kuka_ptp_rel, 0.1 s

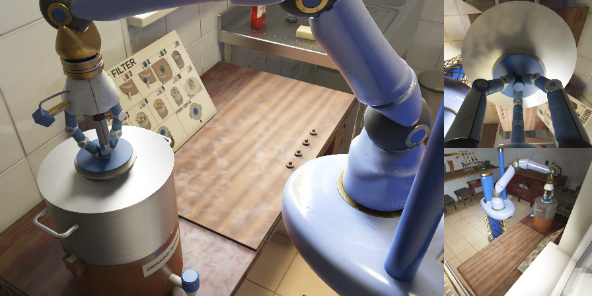R joints -65 32 -27 73 13 78 59, 410 389 346, 1 -1 -100, 94 -34 1, 16, tips 0 -15 146, 14 9 147, -15 9 146. Torso joints 585. Base. Camera -148 672 805, 54 -57 -62, -73 -68 -1

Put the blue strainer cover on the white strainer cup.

PTP_REL {A1 -0.07, A2 -0.11, A3 0.00, A4 0.32, A5 -0.03, A6 -0.21, A7 0.00}
GRIP(1.2)
